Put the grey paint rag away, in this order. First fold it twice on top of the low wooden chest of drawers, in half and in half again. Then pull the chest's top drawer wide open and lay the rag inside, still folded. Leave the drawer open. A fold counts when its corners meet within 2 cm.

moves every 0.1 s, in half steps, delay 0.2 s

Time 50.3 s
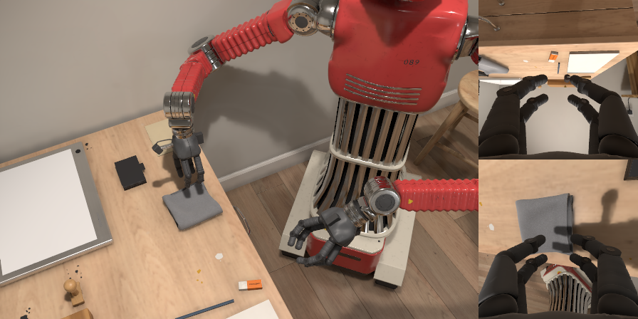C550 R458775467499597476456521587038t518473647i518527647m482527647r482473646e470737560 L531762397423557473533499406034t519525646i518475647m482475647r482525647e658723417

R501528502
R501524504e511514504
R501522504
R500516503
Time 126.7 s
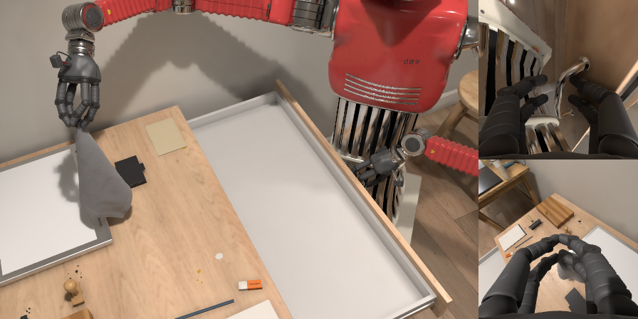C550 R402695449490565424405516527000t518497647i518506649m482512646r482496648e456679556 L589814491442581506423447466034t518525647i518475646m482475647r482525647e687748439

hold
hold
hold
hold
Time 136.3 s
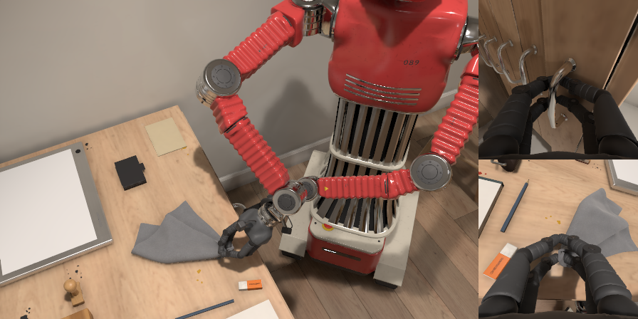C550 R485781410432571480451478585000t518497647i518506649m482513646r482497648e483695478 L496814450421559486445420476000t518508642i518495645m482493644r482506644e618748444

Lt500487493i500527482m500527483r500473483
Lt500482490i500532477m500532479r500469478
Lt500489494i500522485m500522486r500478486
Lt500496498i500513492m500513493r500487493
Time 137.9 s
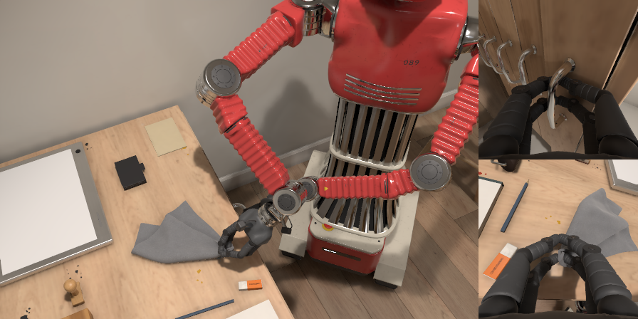C550 R485781410432571480451478585000t518497647i518506649m482513646r482497648e483695478 L496814449420559486445420476000t518508640i518497643m482494642r482505642e618748444

Lt500499500i500510495m500510495r500490495
Lt500488494i500526483m500527484r500473484
Lt500482490i500532476m500533478r500468478
Lt500484491i500527479m500528481r500472481
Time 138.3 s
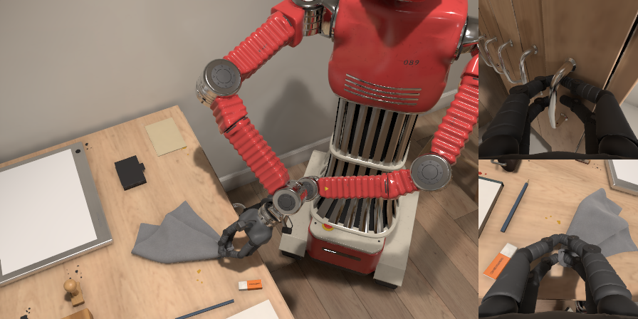C550 R485781410432571480451478585000t518497647i518506649m482513646r482497648e483695478 L496814450421559485445420476000t518510641i518494644m482491643r482508643e618748444

Lt500491495i500519487m500519488r500481488
Lt500498499i500510494m500510495r500489494
Lt500505502i500501500m500501500r500499500
Lt500510504i500493503m500493503r500507503
Lt500510504i500493503m500493503r500507503
Lt500504502i500502499m500502499r500498499
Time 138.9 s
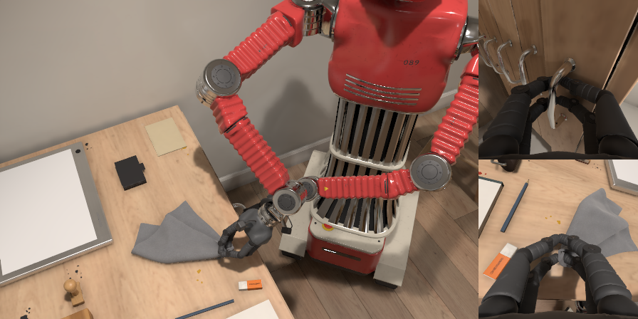C550 R485781410432571480451478585000t518497647i518506649m482513646r482497648e483695478 L496814449421559486445420476000t518509640i518496643m482493642r482506642e618748444

Lt500492496i500520487m500521488r500479488
Lt500482490i500533476m500533477r500467477
Lt500483491i500527480m500528481r500472481
Lt500491496i500518489m500519489r500481489
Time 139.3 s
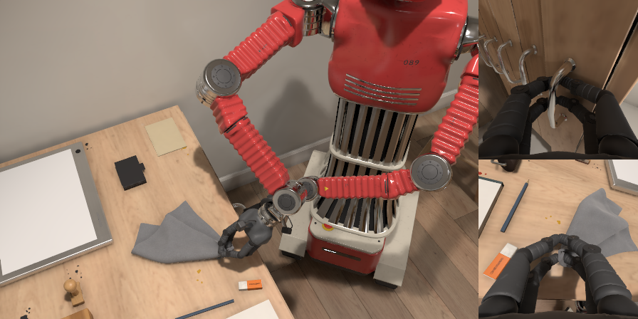C550 R485781410432571480451478585000t518497647i518506649m482513646r482497648e483695478 L496814449420559485445420476000t518509640i518498641m482494641r482505641e618748444

Lt500498499i500509495m500510495r500490495
Lt500505502i500500501m500500501r500500501
Lt500510504i500492504m500492503r500508503
Lt500510504m500493503
Lt500504502i500502499m500502499r500498499
Lt500492497i500521488m500521489r500480489
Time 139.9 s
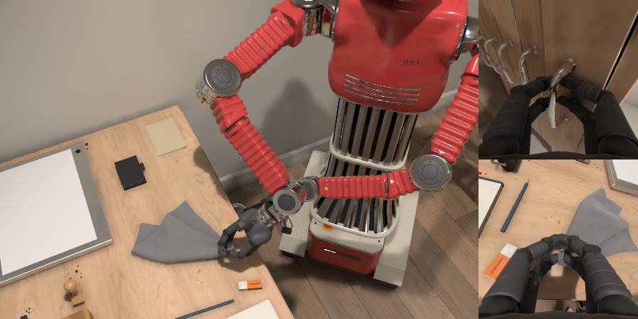C550 R485781410432571480451478585000t518497647i518506649m482513646r482497648e483695478 L496814449421559485445420476000t518510641i518494644m482491643r482509643e618748444

Lt500482491i500533476m500533478r500467478
Li500527480m500527481r500473481
Lt500491495i500518488m500518489r500481489
Lt500498499i500510495m500509496r500491496
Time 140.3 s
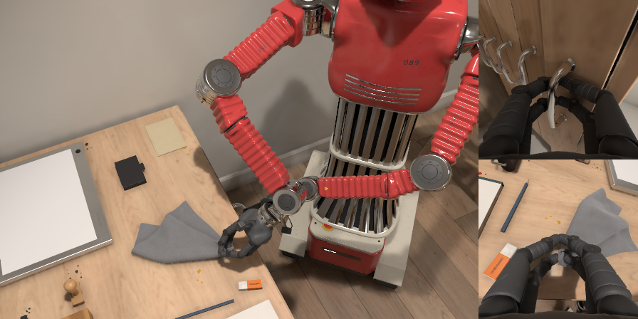C550 R485781410432571480451478585000t518497647i518506649m482513646r482497648e483695478 L496814449420559485445420476000t518508640i518498642m482495641r482505641e618748444

Lt500505502i500500501m500500501r500500501
Lt500510504i500492504m500492504r500508504
Rr500541467 Lt500510504m500492503
Rt500520486i500467477m500469482r500530478 Lt500513504i500489503m500491503r500509503
R503496500t500496496i500495493m500493495r500502494 Lt500518505i500483503m500486503r500515503
R506496498t500478500i500519498m500513500r500479499 Lt500522505i500478502m500482502r500519502
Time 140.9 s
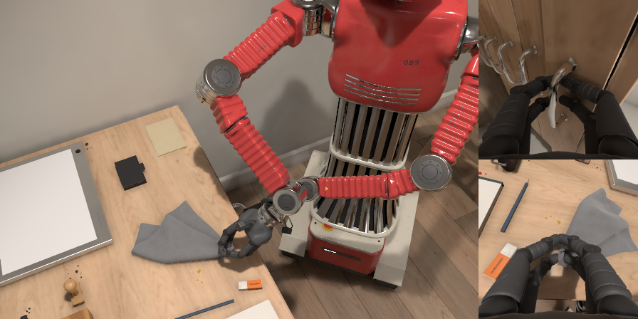C550 R485781410432571480451478585000t518497647i518506649m482513646r482497648e483695478 L496814450421559485445420476003t518510641i518491645m482488644r482511645e618748444

R506496495t500481500i500524499m500518500r500475499 Lm500485501r500517501
R506496495t500482501m500520502r500474500 Lt500518504i500490499m500492500
R507496496i500512501m500509501r500488500 Lt500507502i500497499r500503500
R507496496m500502500r500497500 Lt500500501
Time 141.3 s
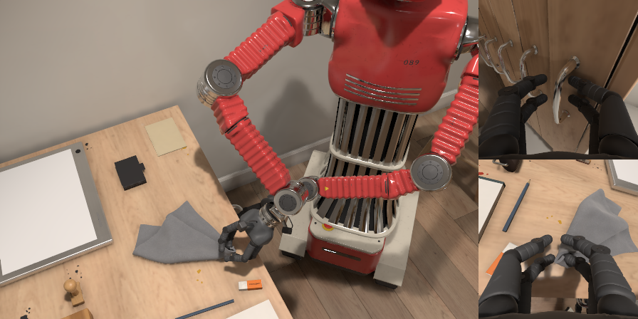C550 R486781409432571480452478585028t518477647i518522646m482525646r482477646e484695477 L496814449420559485445420476044t518530646i518470648m482470647r482530647e618748444

R507496496m500499500 L501496502t500498501i500501500m500501500r500498500
R507496496t500499500 L513488502t500497500
R507496496 L528476505
R506496498 L536470506i500501500
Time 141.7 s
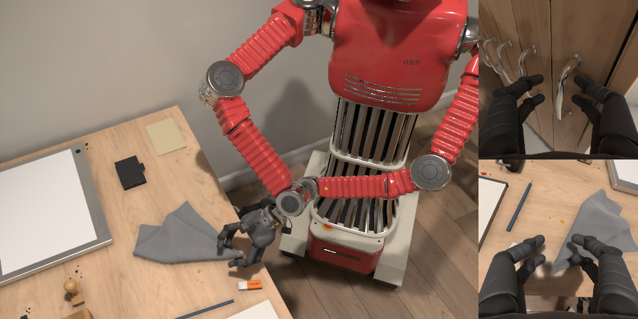C550 R488781408432571480451478585041t518472646i518529647m482530646r482470646e486696476 L496814450420559486445420476046t518531647i518469647m482470647r482531647e619748444

R504494499 L538470507
R506478500499498496500 L541468507i500501500m500501500r500499500
R507460502496496493500 L543460508
R504448507494496490500 L538456502508494503500
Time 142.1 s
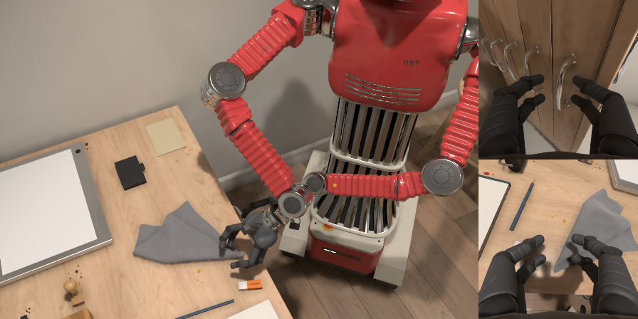C550 R489781408432571480451478584042t518471646i518529647m482530646r482470646e486695476 L503808451420559486445420476043t518530647i518470647m482470647r482530647e627747438

R500452516495496488500 L527456495518486506500
R480462541497498487500e452466552 L521456490525480505500
R460474571497498487500e434470577 L515452487529478507500
R446486591497498487500e429480595 L512454487529476507500
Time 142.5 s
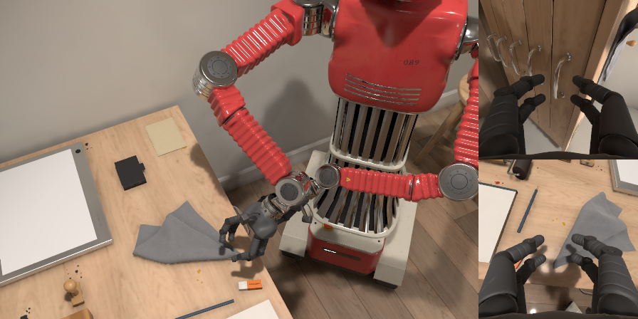C550 R489771409439575475447484584042t518471646i518529647m482529646r482470646e478688483 L511800450420558485449421466043t518529647i518471647m482471647r482529647e635746434

R446492591498500486500 L512456487528476508500
R445488589500500487500 L514454483528476508500
R444490592500500487500 L514454485528478508500
R445490589500500487500 L511456485528478508500
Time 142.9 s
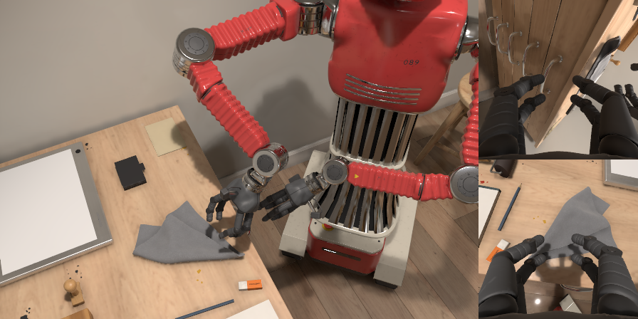C550 R480769425445579473446491583042t518471646i518529647m482529646r482470646e467685499 L513792447420558484459428444043t518529647i518471647m482471647r482529647e639747434

R445490589498500488500 L507458484528476508500
R446490591497498487500 L504462480529476507500
R448492587498498486500 L499464477529478507500
R466494558 L492466470528478508500e498510510
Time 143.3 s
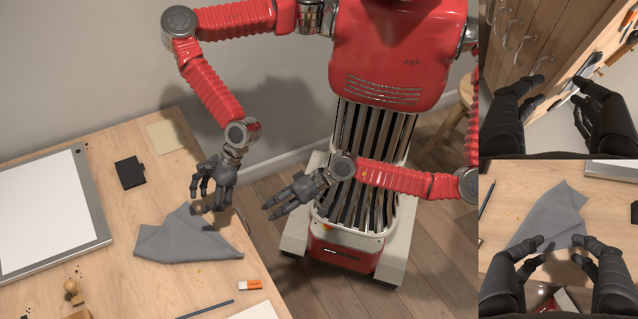C550 R468768444453584472445496583042t518471646i518529647m482529646r482470646e457685524 L516783444420557482474439425043t518529647i518471647m482471647r482529647e643749435

R488496523 L485466460528476508500
R500498503 L477470451528476508500
L467472446529476507500
L462478443528478505500
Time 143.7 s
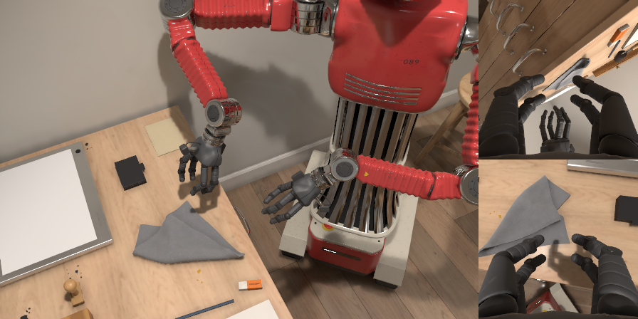C550 R461767456459586471444501583042t518471646i518529647m482529646r482470646e455687544 L514776436420557480493458409043t518529647i518471647m482471647r482529647e641750436

L459480440528476508500
L459482440528476508500
L461482442528476508500
L461480442528478508500
